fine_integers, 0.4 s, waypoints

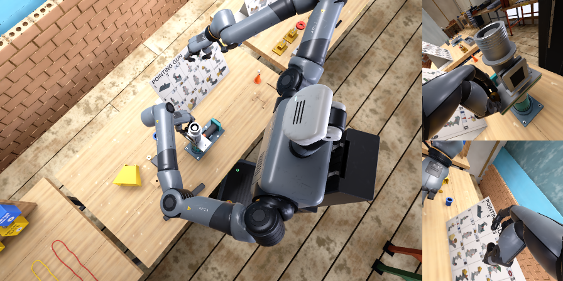R 470 -370 334, 0 0 -100, 94 34 1, 16, tips 17 24 108, 26 68 109, 6 44 75, -13 40 66. L 450 -98 186, -13 12 -98, 63 77 1, 21, tips 18 -29 123, 25 -66 124, 6 -66 124, -13 -40 63. Base. Camera 229 252 1302, 8 -28 -96, -96 -28 0
47023,-37017,33413,18082,25679,101,1568,1723,2365,10802,2589,6805,10908,560,4361,7472,-1313,4045,6643,44982,-9773,18594,-9996,-28070,-995,2090,1775,-2886,12327,2528,-6619,12407,560,-6632,12404,-1320,-4036,6278,0,0,0

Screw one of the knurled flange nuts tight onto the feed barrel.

46949,-37038,33429,17973,25721,18,1460,1723,2333,10805,2612,6775,10930,560,4363,7483,-1330,4001,6593,44872,-9739,18537,475,-29693,-37,204,1789,-3976,12074,2525,-6244,12361,560,-6183,12254,-1323,-4036,6260,1,0,-3
